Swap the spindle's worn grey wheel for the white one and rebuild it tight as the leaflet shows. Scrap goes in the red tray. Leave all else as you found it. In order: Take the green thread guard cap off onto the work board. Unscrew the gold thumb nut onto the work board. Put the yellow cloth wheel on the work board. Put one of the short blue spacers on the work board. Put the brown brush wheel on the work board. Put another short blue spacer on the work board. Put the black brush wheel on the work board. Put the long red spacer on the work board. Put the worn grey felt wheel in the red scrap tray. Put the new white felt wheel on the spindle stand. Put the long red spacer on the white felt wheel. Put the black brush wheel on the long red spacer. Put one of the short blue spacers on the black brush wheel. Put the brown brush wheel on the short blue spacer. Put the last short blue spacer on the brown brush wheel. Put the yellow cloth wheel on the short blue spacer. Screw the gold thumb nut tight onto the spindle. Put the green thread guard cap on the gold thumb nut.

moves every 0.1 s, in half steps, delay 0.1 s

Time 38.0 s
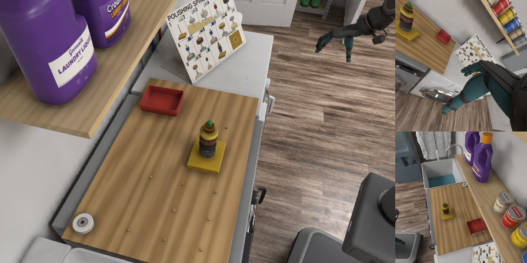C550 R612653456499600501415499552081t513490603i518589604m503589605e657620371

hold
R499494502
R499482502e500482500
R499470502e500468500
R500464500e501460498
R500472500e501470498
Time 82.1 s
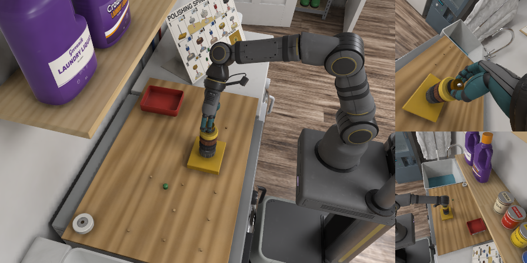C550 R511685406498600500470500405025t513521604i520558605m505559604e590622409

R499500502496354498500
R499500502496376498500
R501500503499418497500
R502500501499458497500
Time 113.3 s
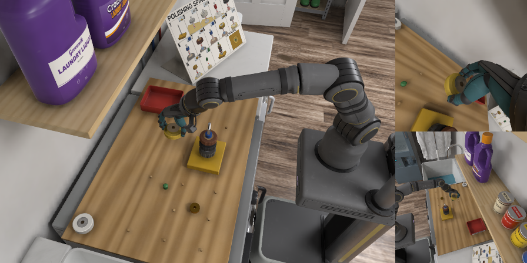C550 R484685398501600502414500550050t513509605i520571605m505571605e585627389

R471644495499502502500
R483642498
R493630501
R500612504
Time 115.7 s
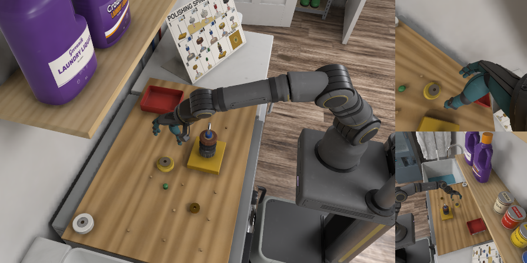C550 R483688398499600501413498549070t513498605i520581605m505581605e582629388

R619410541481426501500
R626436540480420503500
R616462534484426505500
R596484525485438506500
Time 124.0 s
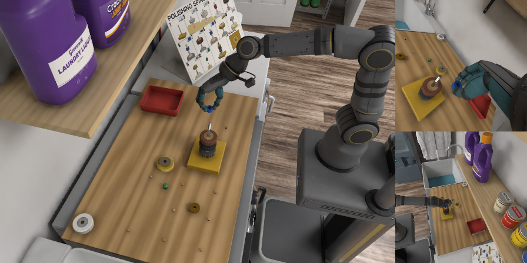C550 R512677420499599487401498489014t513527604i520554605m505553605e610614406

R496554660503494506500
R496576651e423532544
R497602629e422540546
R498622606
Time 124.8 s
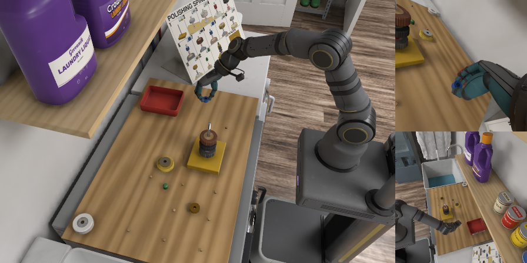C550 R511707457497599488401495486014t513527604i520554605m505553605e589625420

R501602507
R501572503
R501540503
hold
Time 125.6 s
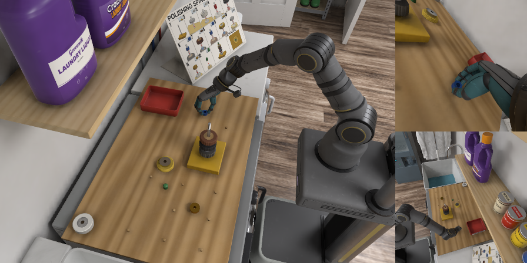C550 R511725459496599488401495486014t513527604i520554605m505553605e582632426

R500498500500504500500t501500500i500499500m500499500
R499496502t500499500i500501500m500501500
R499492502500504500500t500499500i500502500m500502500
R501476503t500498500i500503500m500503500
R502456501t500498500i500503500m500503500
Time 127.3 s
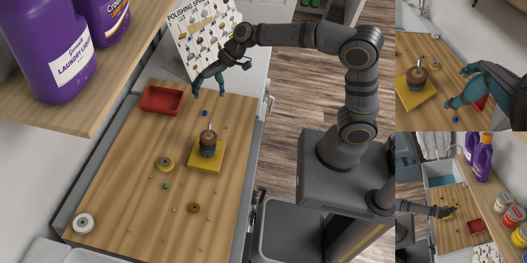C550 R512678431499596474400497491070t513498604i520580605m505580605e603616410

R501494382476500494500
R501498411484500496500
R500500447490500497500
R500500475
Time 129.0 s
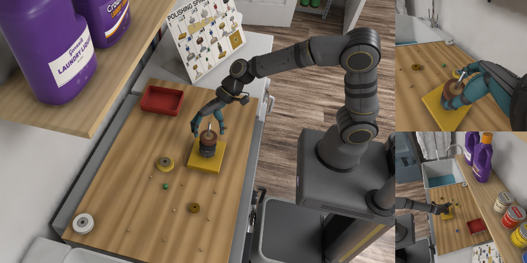C550 R512697407503591458400499491070t513498604i520580605m505580605e601617408

hold
hold
hold
hold
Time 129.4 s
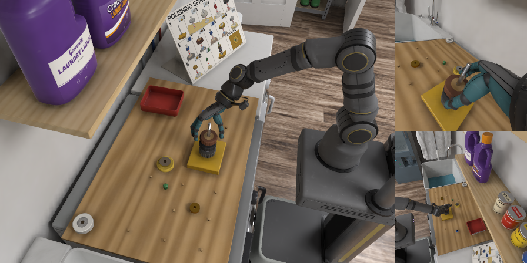C550 R512700407503591459400499491070t513498604i520580605m505580605e599617408

Rt500503500i500497500m501497500
Rt500509500i500491500m501492500
Rt500504500i500499500m500499500
Rt500506500i500497500m500497500
Rt500502500i500498500m500498500
Rt500505500i500495500m500495500
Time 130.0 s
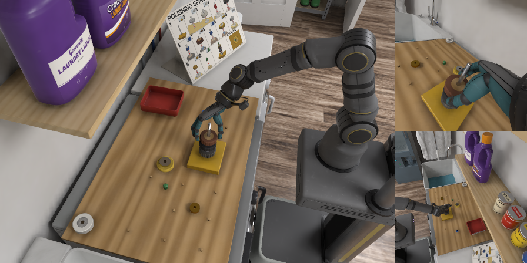C550 R512700407503591459400499491060t513504604i520576605m505577605e599617408

Rt500505500i500495500m500495500
Ri500495500m500495500
Rt500504500i500498500m500498500
Rt501511499i499495500m500496499
Rt501517499i499493500m500493499
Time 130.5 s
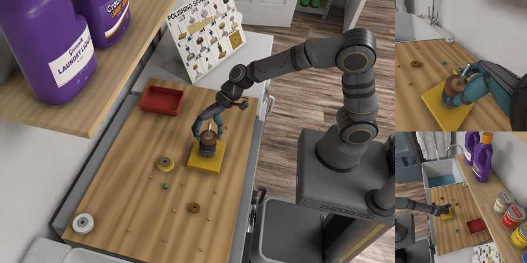C550 R512700407503591459400499491052t513507604i520572605m505572605e599617408

Ri499492500
R499498502t501518498i499490499m500491498
R499486502
R499470502t500517498
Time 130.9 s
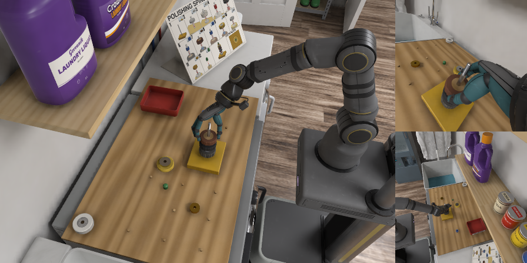C550 R512700407503591459400499491050t513509605i520571605m505571605e599617408

R501444503
R501422503
R500406504
R500400504
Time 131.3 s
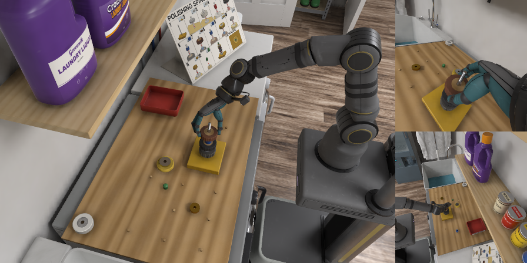C550 R512693407503591459400499491050t513509605i520571605m505571605e602616408

R500412504
R499430502
R500458500
R500478500
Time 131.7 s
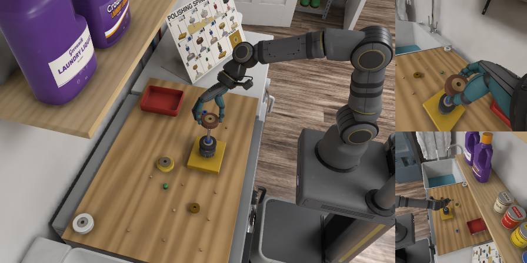C550 R512679407503591459400499491050t513509605i520571605m505571605e607615407

hold
hold
hold
R502484508
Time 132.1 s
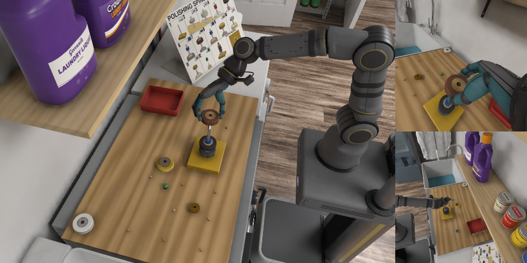C550 R512677407503591459400499491050t513509605i520571605m505571605e608615407

R506472517
R515470538500504500500
R524478559500508500500
R537486587501514498500
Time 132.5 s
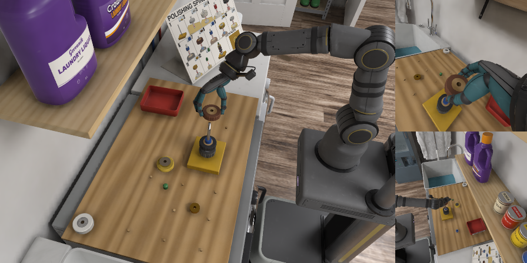C550 R514673410503591459400499492050t513509605i520571605m505571605e609614407

R545494609503516499500
R553508628503520499500
R557522637503522499500
R561542637504524497500
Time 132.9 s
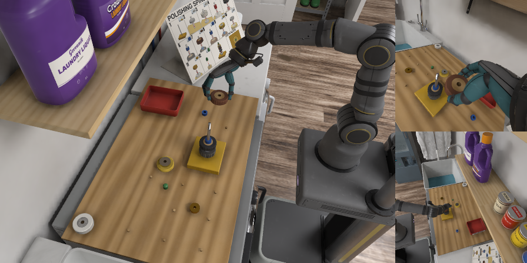C550 R521673427499591459400500501050t513509605i520571605m505571605e612614408

R561564630504524497500
R556590613504518497500
R547610597503512499500e451514527
R535626577
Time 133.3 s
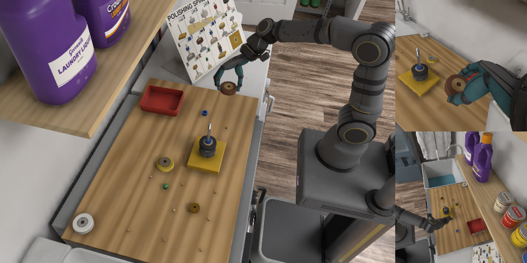C550 R530683447495592461401500513050t513509605i520571605m505571605e611614411

R524636556
R515642538501502498500
R512644525
R506634515
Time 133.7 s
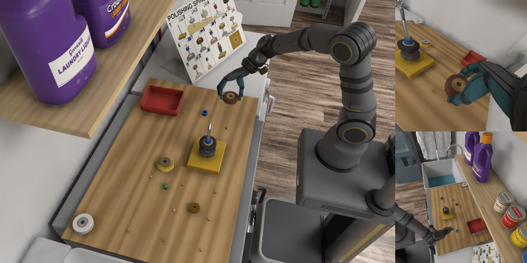C550 R534705456495592461401501514050t513509605i520571605m505571605e600618417

R502616508
R501588503
R500560500
R500534500
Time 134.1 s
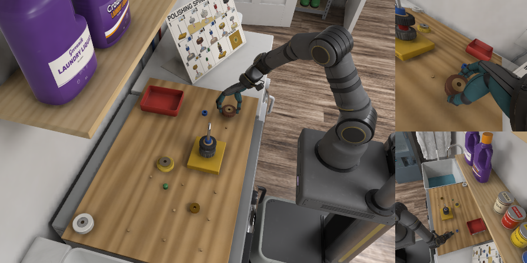C550 R535722457495592461401501515049t513509605i520571605m505571605e590625424

R500516500
hold
Ri500492500m499492500
hold
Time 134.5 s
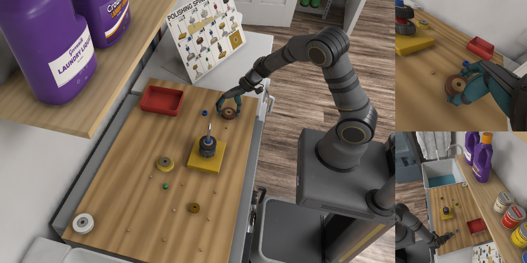C550 R535725457494592462401500515049t513509605i520570605m506571604e589627426

hold
R500504500499498497500t500509499i499496500m500496500
R500504500499496497500t500499500i499500500m500500499
R500500500499494497500i500501500m500501500
R500494500t500499500i500502500m500502500
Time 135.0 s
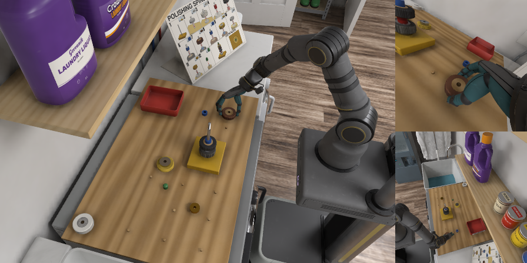C550 R535725457495592462401500514052t513507605i520571605m506571604e589627426

R501478498t500499500i500503500m500503501
R499454497500498500500t500498500i500503500m500503500
R498418495t500492500i500508500m500508500
R493386492
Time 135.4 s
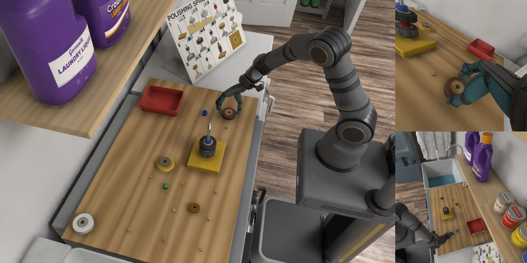C550 R535722457496592462401501512056t513505605i520574605m506574604e590626425

R490362481m500505501
R486350467
R478350444
R467358423500496500500
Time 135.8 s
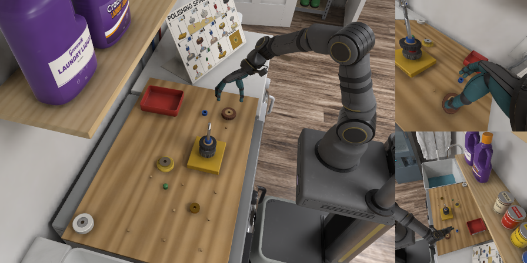C550 R533700454496592462401500512070t512498605i520580605m506581605e599619418

R456378398502490501500
R445398380502482501500
R438426368504478502500
R433450360504478502500
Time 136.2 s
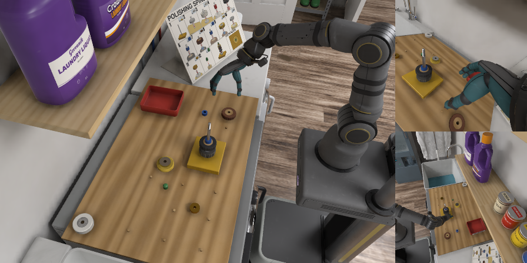C550 R527683440497593463400500508070t512498605i520580605m506580605e610614410

R435472357504478502500
R441486362504482502500
R452494384502486501500
R464498412502490501500
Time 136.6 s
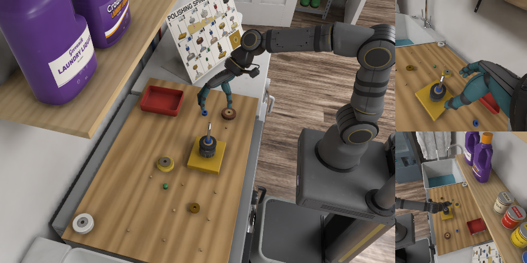C550 R516676416501594465400500495070t512498605i520580605m506580605e611614407

R477500446
hold
hold
R498500499
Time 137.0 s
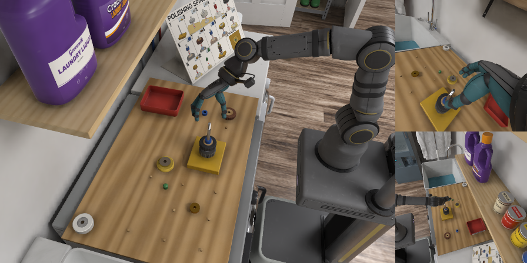C550 R512676407503594466400500491070t512498605i520580605m506580605e609614406

hold
hold
R501518503t500505500i500495500m499495500
R501538503t500511500i500489500m499489500
R501570503t500511500i500488500m500488500
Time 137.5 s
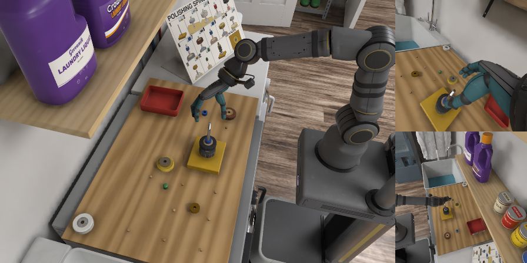C550 R512677407502594466400499491065t513500605i520578605m505578605e609614406

R501596503t500511500i500490500m500489500
R501610503t500502500i500499500m500499500
R501610503t500508499i499496499m500496499
R501592503t500502500i500498500m500498500
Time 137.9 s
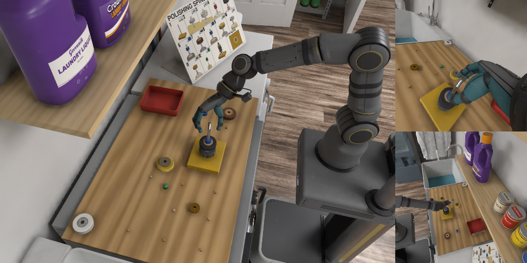C550 R512692407503594466400499491045t513510605i520568605m505568605e605615406

R501570503t500502500i500497500m500497500
R501544503t501508499i500494500m500494499
R501522503t500501500i500499500m500499500
Rt500499500i500501500m500501500
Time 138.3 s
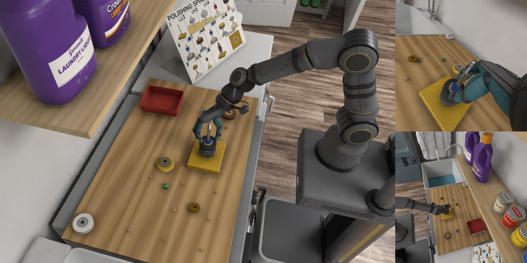C550 R512703407503594466400499491034t513516604i520563605m505563605e599617407

hold
Rt500498500m500503501
Rm500503501
Rm500503501
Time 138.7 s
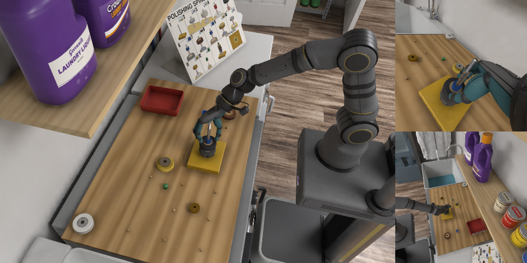C550 R513703407502594466400499491038t513514604i520565605m505564605e599617408

Rm500503501
Rm500503501
hold
hold
Rt500504500i500496500m500497500
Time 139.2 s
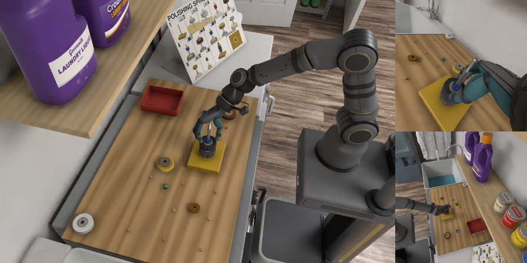C550 R513703407502594466400499491039t513514604i520565605m506565605e599617408

Rt500510500i500490500m500490500
Rt500512500i500488500m500488500
Rt500499500i500495500m500489500
Rt500499499i500495500m500495500
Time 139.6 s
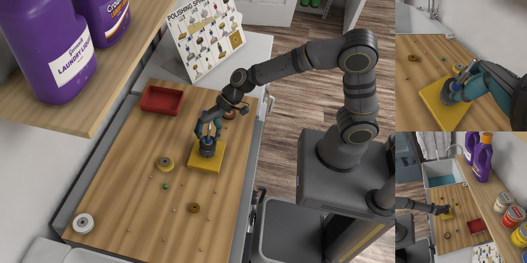C550 R513703407502594466400499491027t513516605i520556606m506557605e599617408

Rt500505499i500498500m499500500
R500498500t501511498i499496499m499499499
R503484499t501515498i499495499m499497499
R502462501t501513497i499494498m500496499
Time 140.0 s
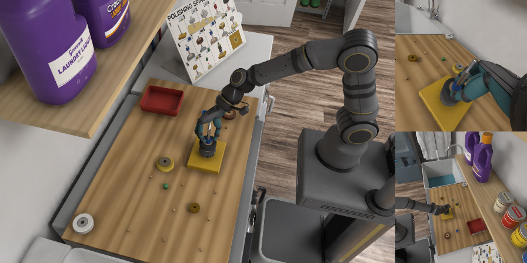C550 R512703407502594466400499491019t513522604i520554605m505554604e599617407

R502434501t500508498
R502410501t500505499
R502392501
R502392501t501505499
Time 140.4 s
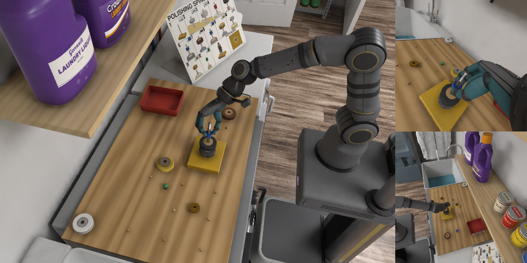C550 R513693407502594466400499491016t513525604i520553605m505554605e603616407

R504406502
R502430501
R501458503
hold
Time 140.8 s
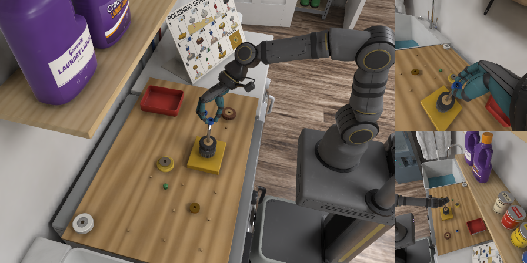C550 R513679407502594466400499491016t513525604i520553605m505553605e609614406

R499492502
hold
hold
R494500519
R487504543502498501500
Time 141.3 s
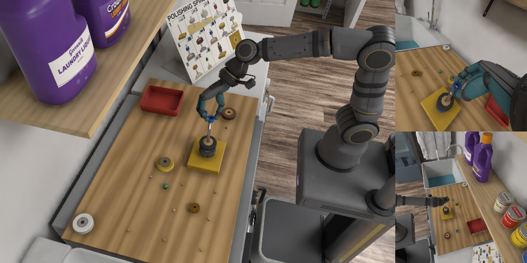C550 R513677407502594466400499491016t513525604i520553605m505553605e610614406

R475514582506500501500t502507499m500497499
R463530612511500501500
R458552630512500502500e417532525
R459576633512500502500t501508498m500497499
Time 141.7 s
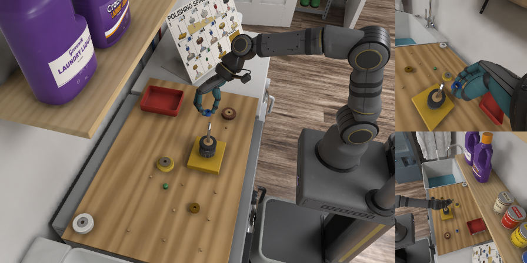C550 R510679417502595468400499491016t513525604i520553605m505553605e604615408

R466604616t501510497i499494499m500496499
R476628594t501511497
R484644566
R491652545t501511497i499492498m499494498
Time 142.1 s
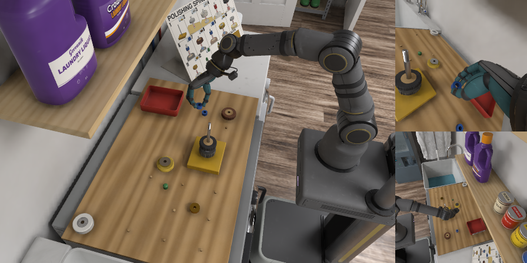C550 R504693436502596473400499491015t514525604i520553606m506553605e590622413

R496644528
R501630514
R502598505
R501570503
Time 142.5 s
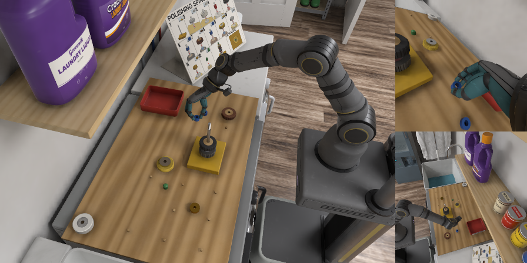C550 R503714441502596473400499491014t514525604i520553606m505552605e581631420

R502538501t500507498i499494498m500498499
hold
R500506500
R500502500t501508498
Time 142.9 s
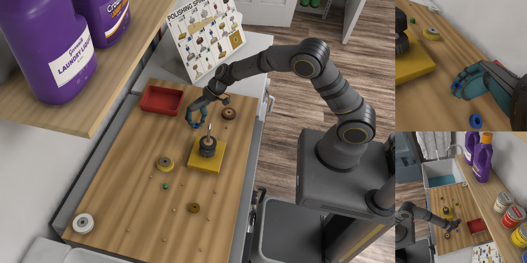C550 R503725442501596473400499491015t513525604i520552606m505552605e579634422

R500502500501500498500
Rt501510497m500497499
Rt501511497i499494498
Rt501512497i499493498m500496499
